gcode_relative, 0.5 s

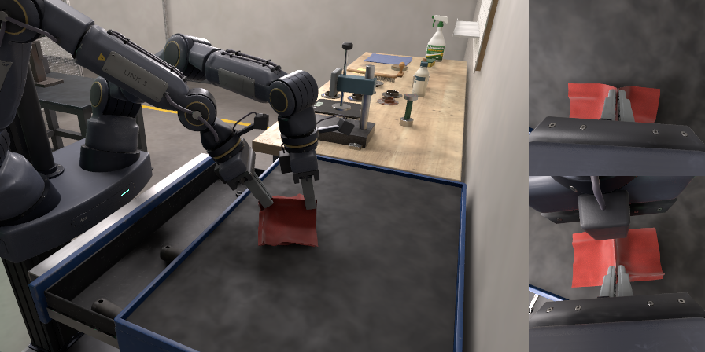R 612 4 157, 52 22 -83, 40 -92 1, 4. L 693 39 154, 19 6 -98, 40 -92 2, 4. Camera 894 -634 572, -36 81 -46, 91 42 1

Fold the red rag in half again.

T1 G91 G1 X5.4 Y-10.6 Z54.0 A-14.9 B-6.4 C1.0 S6.1
T2 G91 G1 X4.4 Y-10.6 Z53.3 A-14.6 B-6.1 C0.7 S5.9
